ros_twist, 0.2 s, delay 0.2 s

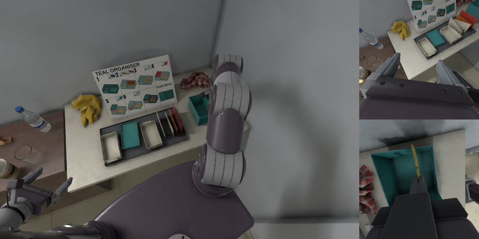R 408 -548 99, -5 -31 -95, -98 17 0, 2. L 335 272 304, 66 -42 -63, -69 -67 -27, 94. Base. Head -30 59. Camera 1 -35 920, 44 -26 -86, -50 -87 0

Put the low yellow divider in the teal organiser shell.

right_twist: {linear: {x: 0.000, y: -0.001, z: -0.072}, angular: {x: 0.00, y: 0.00, z: 0.00}}
right_gripper: {position: 0.000}
left_twist: {linear: {x: 0.000, y: 0.000, z: 0.000}, angular: {x: 0.00, y: 0.00, z: 0.00}}
left_gripper: {position: 0.094}
cmd_vel: {linear: {x: 0.000, y: 0.000}, angular: {z: 0.00}}
head: {pan: 0.00, tilt: 0.00}
